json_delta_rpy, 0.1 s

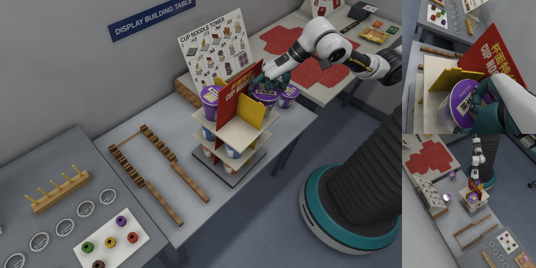R 686 -193 396, -1 0 -100, 100 -5 -1, 45, tips 17 15 125, 19 35 73, 4 114 124, -10 40 66, -21 39 59. Base. Camera 1049 349 975, -13 -58 -80, -98 22 0

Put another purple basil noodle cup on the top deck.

{"arm": {"position": {"x": 0.8, "y": 0.7, "z": -5.3}, "grip": 0.32}}
